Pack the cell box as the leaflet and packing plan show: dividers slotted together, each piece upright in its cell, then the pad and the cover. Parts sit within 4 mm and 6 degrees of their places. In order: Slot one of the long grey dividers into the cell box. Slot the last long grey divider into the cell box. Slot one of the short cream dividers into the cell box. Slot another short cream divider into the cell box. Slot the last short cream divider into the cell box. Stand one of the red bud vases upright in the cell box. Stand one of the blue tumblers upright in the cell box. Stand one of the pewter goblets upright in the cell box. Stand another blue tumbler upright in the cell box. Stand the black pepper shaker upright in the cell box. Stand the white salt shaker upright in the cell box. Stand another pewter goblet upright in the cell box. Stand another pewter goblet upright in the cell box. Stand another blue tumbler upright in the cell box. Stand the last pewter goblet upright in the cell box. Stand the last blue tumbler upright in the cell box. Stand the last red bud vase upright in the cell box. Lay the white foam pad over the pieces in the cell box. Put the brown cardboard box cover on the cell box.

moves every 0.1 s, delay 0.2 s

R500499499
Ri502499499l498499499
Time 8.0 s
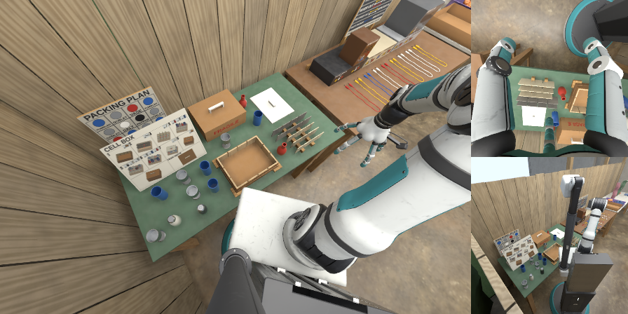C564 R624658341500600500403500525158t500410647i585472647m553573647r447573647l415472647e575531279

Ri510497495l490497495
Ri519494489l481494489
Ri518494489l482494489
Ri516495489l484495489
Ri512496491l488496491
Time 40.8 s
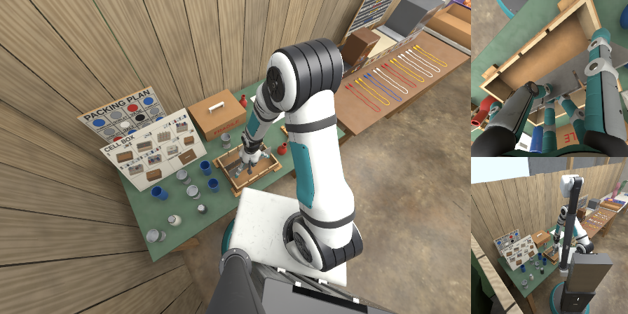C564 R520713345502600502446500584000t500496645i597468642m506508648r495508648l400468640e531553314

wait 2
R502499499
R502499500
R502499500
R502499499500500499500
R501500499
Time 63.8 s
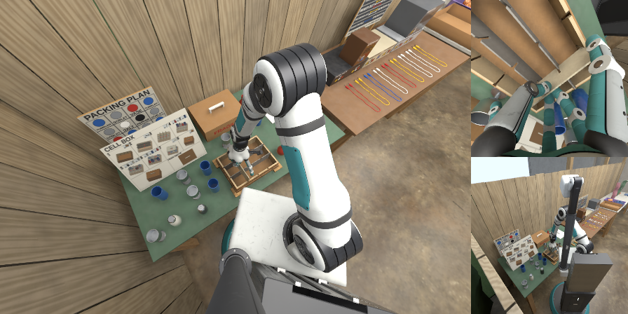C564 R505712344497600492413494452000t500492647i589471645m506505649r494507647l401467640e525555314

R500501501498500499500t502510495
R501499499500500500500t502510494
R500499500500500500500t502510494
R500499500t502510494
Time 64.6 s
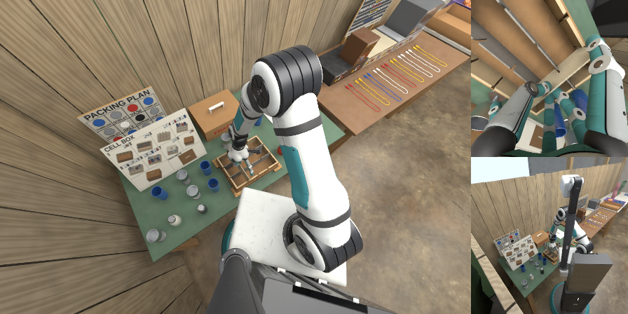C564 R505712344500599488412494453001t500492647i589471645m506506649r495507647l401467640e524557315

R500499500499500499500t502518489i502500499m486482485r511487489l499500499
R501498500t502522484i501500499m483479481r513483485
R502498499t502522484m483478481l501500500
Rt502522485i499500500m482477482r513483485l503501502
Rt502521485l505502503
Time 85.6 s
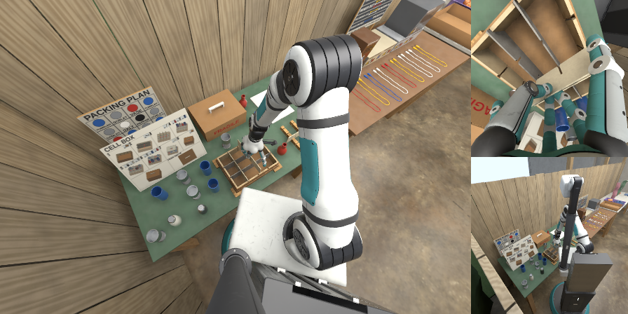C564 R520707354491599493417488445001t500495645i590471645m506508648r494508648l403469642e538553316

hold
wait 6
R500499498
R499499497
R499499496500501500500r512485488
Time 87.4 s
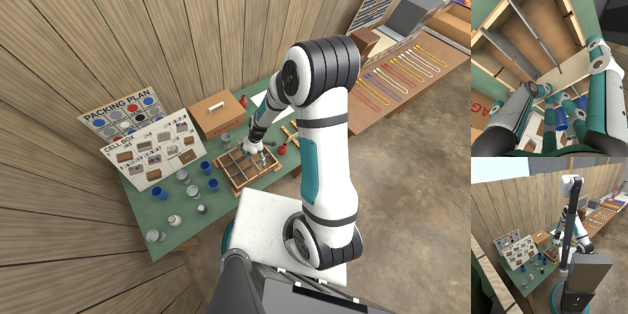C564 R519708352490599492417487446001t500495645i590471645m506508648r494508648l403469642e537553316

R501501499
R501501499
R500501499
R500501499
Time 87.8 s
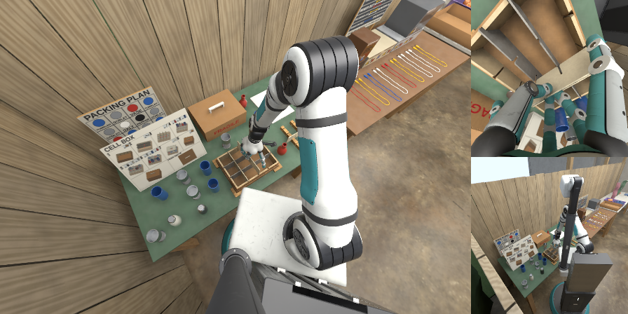C564 R519709353490599492417487446001t500495645i590471645m506508648r494508648l403469642e537554316

R500501499
R500501499
R501501499
R501501499
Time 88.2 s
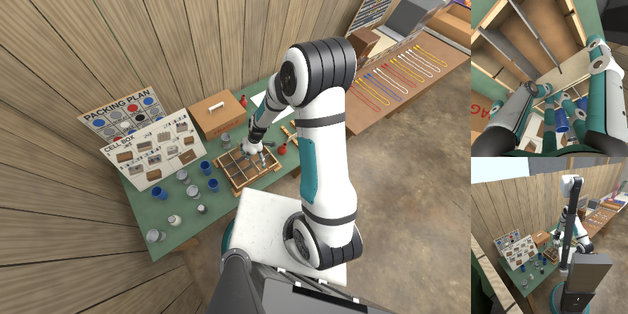C564 R519709353490599492417487446001t500495645i590471645m506508648r494508648l403469642e537554317

R501501499
R501502499
R501502499m489489491r513485487
R501502499
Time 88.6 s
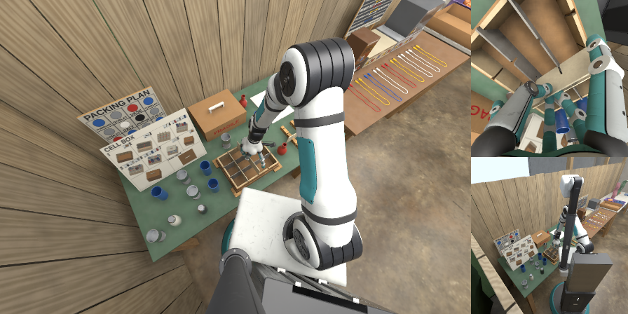C564 R519710353490599492417487446001t500495645i590471645m506508648r494508648l403469642e537555317

R501502499
R501503500
R501504500
R502504500
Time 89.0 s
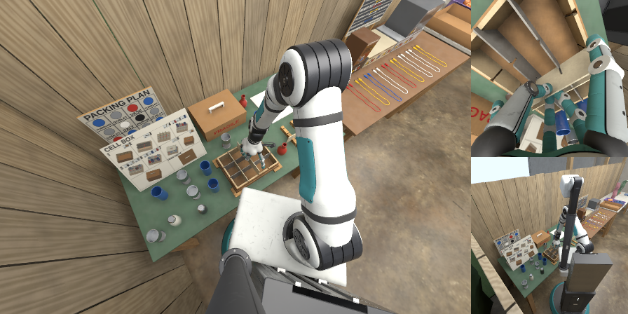C564 R519712353490599492417487446001t500495645i590471645m506508648r495508648l403469642e537556319

R502503499
R502502498
R501502498
R501502499
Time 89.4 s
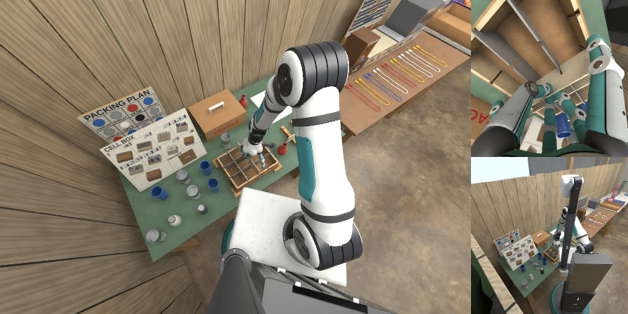C564 R520714353490599492417487446001t500495645i590471645m506508648r495508648l403469642e537557320

R501502499501500500500
R501502499
R501502498
R501502499
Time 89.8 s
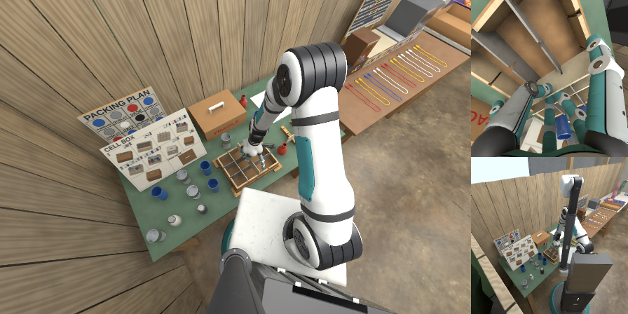C564 R520715353490599492417487446001t500495645i590471645m506508648r495508648l403469642e537558320

R501503499
R501503499
R501503499
R501503499
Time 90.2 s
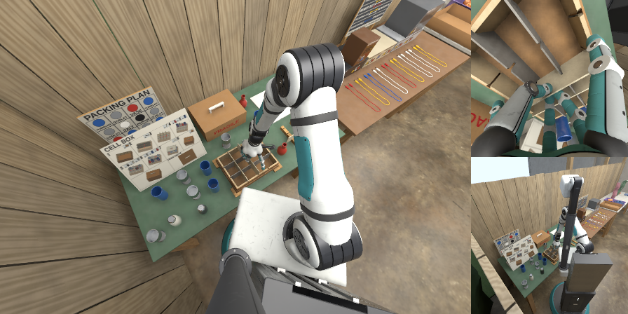C564 R520716353490599493417487446001t500495645i590471645m506508648r495508648l403469642e536559321

R501503499
R500503499
R500504499
R501504499
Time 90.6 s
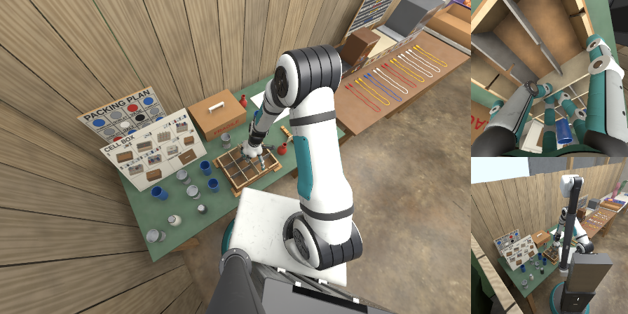C564 R520718353490599493417487446001t500495645i590471645m506508648r495508648l403469642e536561322

R501504499
R501503499
hold
hold
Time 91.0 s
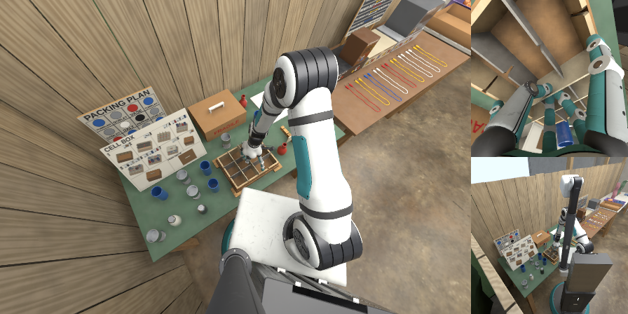C564 R520720353490599492417487446001t500495645i590471645m506508648r495508648l403469642e536562323

hold
Rt500508495m494494496r507491494
Rt500501500m499499500r501499500
Rt500499500m500501500r500501500
Rm500500499r500500499
Rt500499499m500500499r500500499
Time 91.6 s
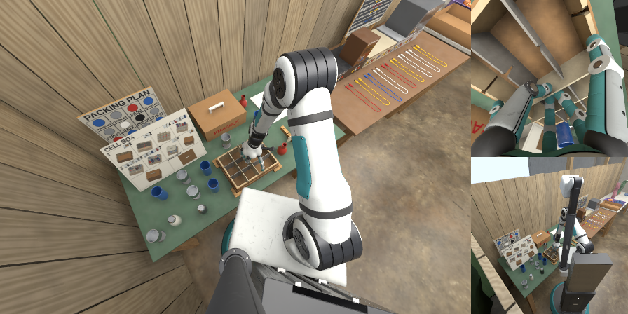C564 R520721353490599493417487446003t500494646i590471645m507510649r494509649l403469642e536563323

Rm501500499r500500499
Rt500496499m502503499r498503499
Rt500491501i511496494m504505499r496505499l492497494
Rt500489501i516495490m504506499r495506499l488496491
Ri516495489l488496490
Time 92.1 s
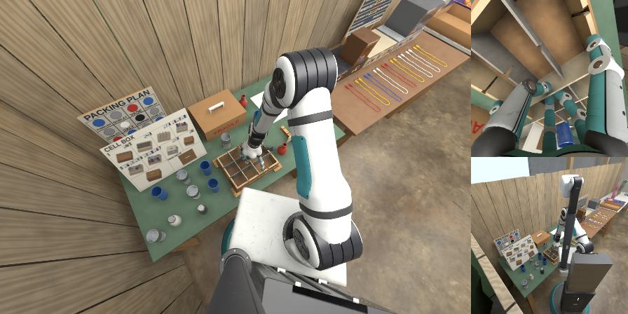C564 R520721353490599493417487446007t500492645i590471645m508511648r493511648l403469642e536563323

Rt500495501i513496490l491497492
Ri509497493r499501500l494498495
Ri506498495
Rl498499498
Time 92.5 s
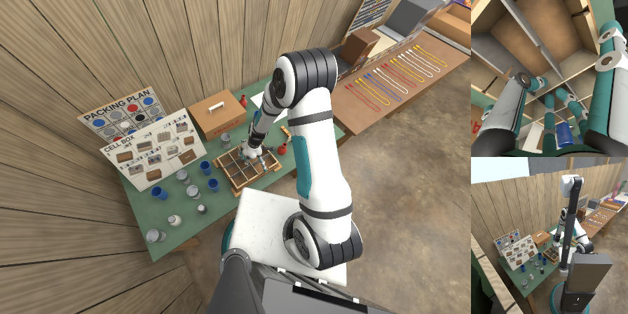C564 R520721353490599493417487446023t500481646i606465635m512516647r488516647l392465633e536563323

Ri501500499m500500499
Ri502499498
Ri503499497
R501496499500501500500l498499498
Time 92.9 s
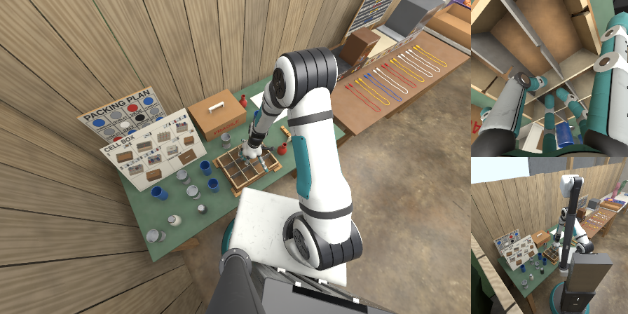C564 R520721353490599493417487446024t500480647i611464631m512516647r488516647l389464631e536563323

R502489499500503500500i501500499
R503480500501505499500i501500499l497500498
R505473501502507498500l496499496
R509472504502510498500i502499498
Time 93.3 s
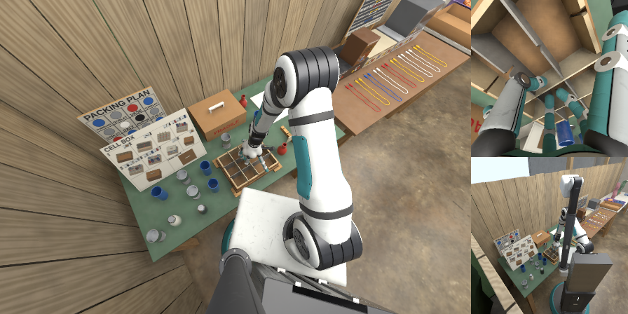C564 R520719353490599493416487448024t500480647i612464630m512516646r488516647l391464633e536561322

R515479507501513498500
R522488511500515498500t500503500m499498500r502497500
R528494516500516499500t500503499i501500499m499499500r502498499
R531498518500517499500t500507497i498501502m496495498r504494497l503501503
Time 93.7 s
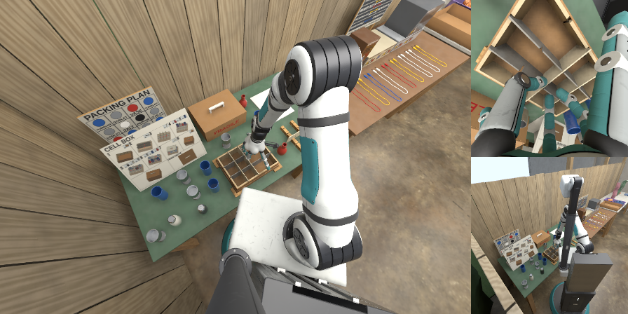C564 R524708356492600497409491460024t500480647i612463630m512516646r488516647l388463629e539553317

R533499517500518499500t500501500i500500499m499499500r501499500l499500500
R534499516500518498500t500502499i501500499m499498499r501498499l500500501
R534498517500517498500t500506497i499500501m497495497r504495497l504501503
R532498518500517499500t500499501i503499497m501501501r500501501l500500499
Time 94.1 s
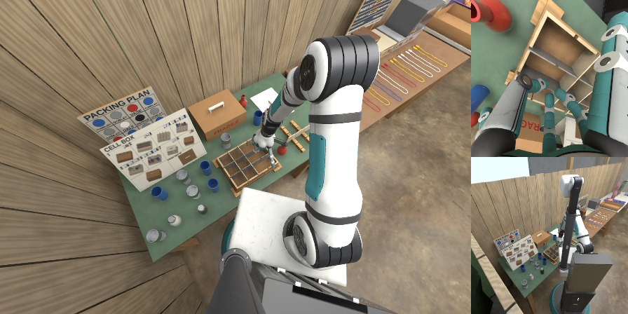C564 R536707363492600498401492485015t500485645i611464631m510513645r491512645l388464630e547553318

R531499518500518499500t500497502m501501502r499502502l498499498
R531499518500518498500l497499497
R532499518500517498500i503499497
R532500518500517499500r499501500
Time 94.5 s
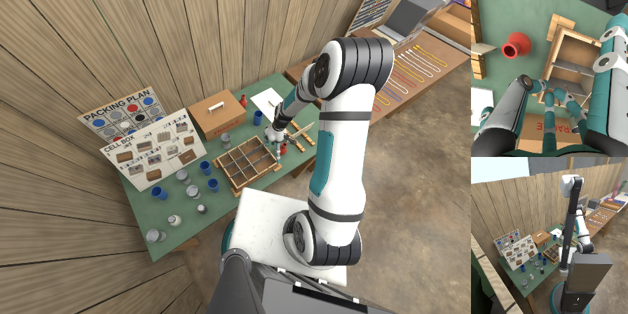C564 R550707371494600499401494511014t500485646i610464632m510513646r492512646l389464630e554556320

R532500517500518499500
R532500517500518498500i503499497
R531500517500517498500
R531499517500517499500
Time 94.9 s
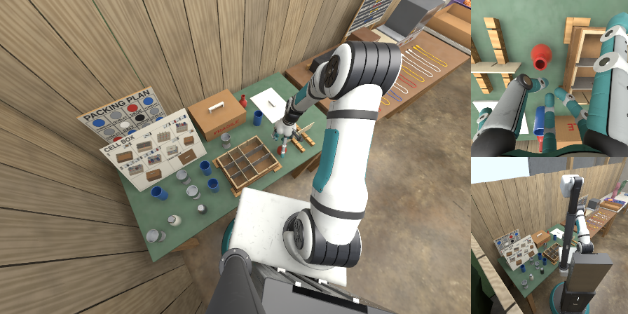C564 R564707379496600500407496537018t500483647i611464631m510514647r490514647l388463629e561559323

R531499517500518499500
R531499517500518499500
R531499517500517498500
R531499517500517498500
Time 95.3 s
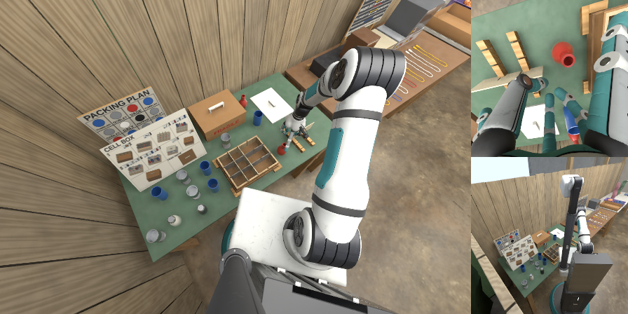C564 R578707387498600500420498560018t500483647i611464630m510514647r490514647l388463629e568564325

R528499515500516499500
R528503515500513499500
R531512518500510499500
R528520515500507500500
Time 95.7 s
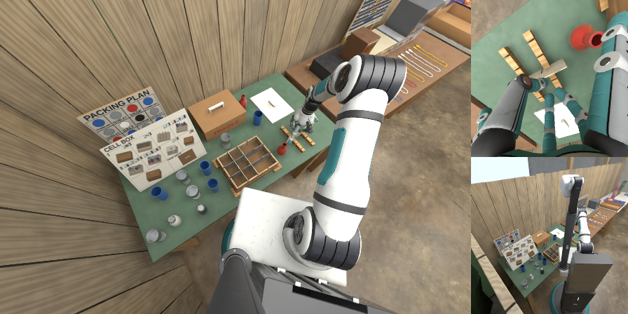C564 R590707394499600500438500578018t500483647i611464630m510514647r490514647l388463629e573569327

R516523508
R506520501
R501513499
R500506498
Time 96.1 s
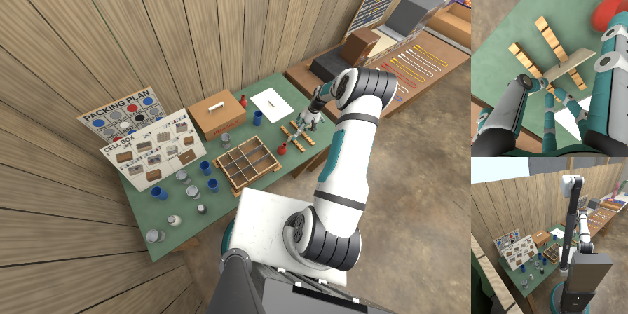C564 R601715400499600499447500585018t500483647i611464630m510514647r490514647l388463629e579580331

hold
hold
hold
hold
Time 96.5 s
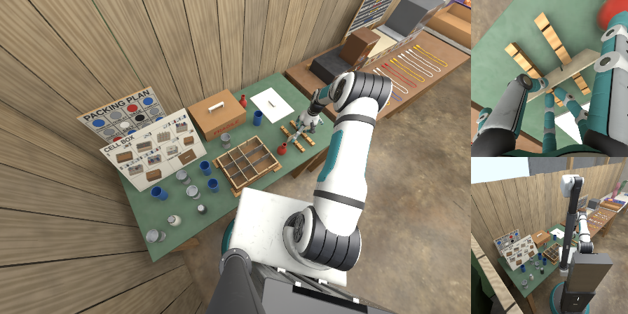C564 R601719400500600500447500585018t500483647i611464630m510514647r490514647l388463629e579583332

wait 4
R500502500
R499505501
R499507500
R500506500i501500499m499499500
R500505500t500501500i502499498r501499500
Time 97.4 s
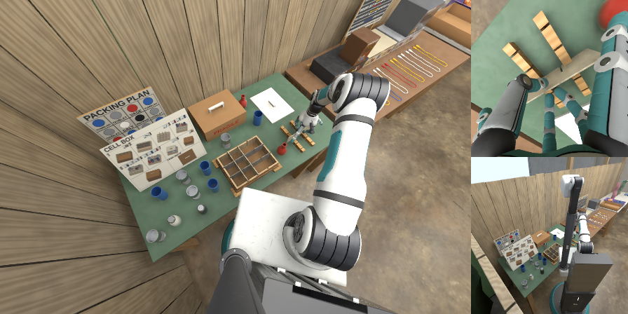C564 R601721401500600500447500584018t500483647i611464630m510514647r490514647l388463629e579584333

R500504499
hold
R500500499i501500499
hold
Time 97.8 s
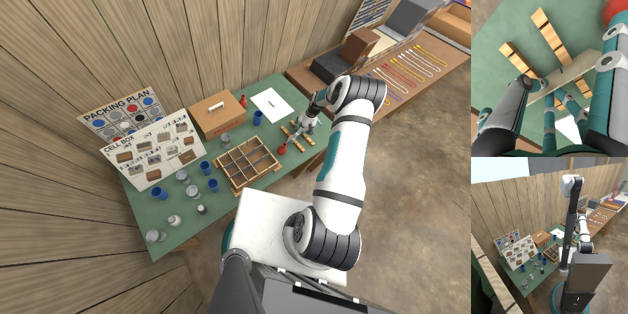C564 R601723401500600500447500584016t500484647i612463629m509513647r491513647l388463629e579586333

Rt500501500r500499500
Rt500502500m498498500r501498500
Rt500505500m497496500r503496500
Rt500505500m497495500r503496500
Rt500505500m496495500r503496500
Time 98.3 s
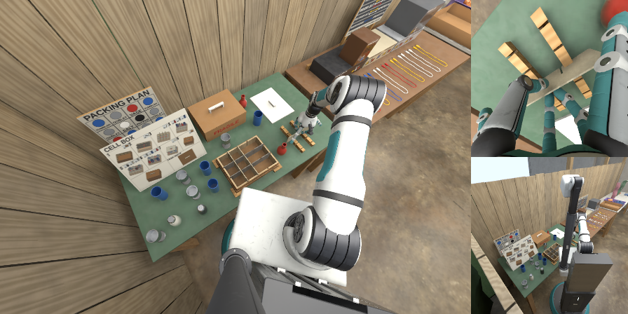C564 R601723401500600500447500584014t500486647i611464631m509512647r491512647l388463629e579587333

Rt500505500m496495500r503495500
Rt500505500m495494501r504495500
Rt500500499m496495501r505494501
Rt500506496i501500499m494494494r505495496l500500501
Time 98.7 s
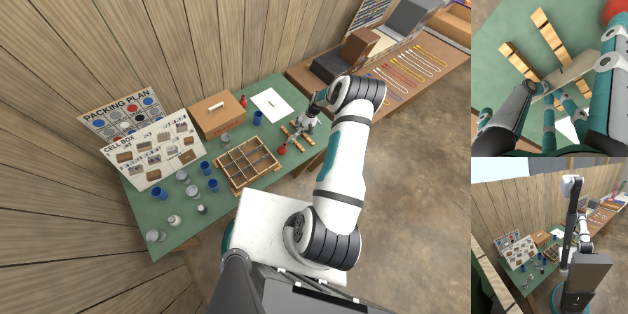C564 R601723401500600500447500584005t500491647i611464631m507508648r493508648l388463629e579587333

Rt500512492i498501502m491489489r508491491l502501503
Rt500518489i495502504m488486486r511488487l506502505
Ri493502506m489487488
Ri493502505m489486488l508503507
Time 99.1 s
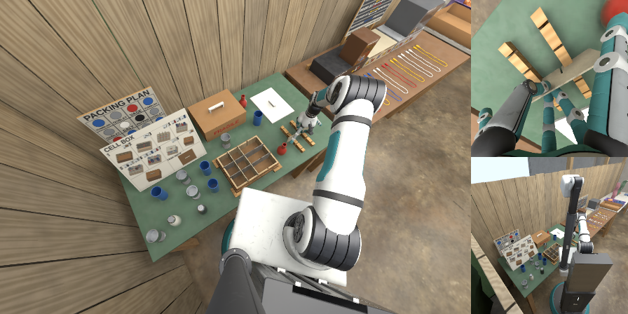C564 R601723401500600500447500584001t500491647i610464632m506506649r494506648l387463629e579587333

Ri494502505l506502504
Ri494502504l504501503
Ri494502504
R501498499i497501502l504501503
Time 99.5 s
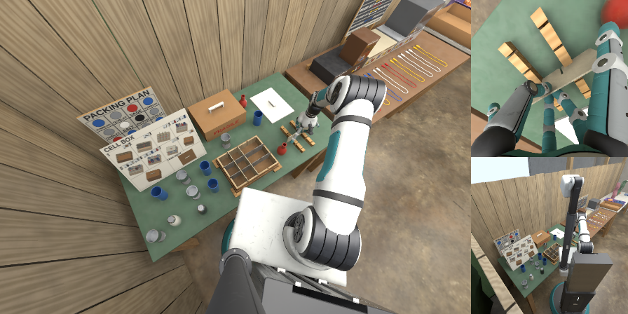C564 R601723401500600500447500584000t500493646i603467638m506507648r494507647l398467638e579587333

R501494499i497501502l501501501
R501489499
R500482499
R499477498
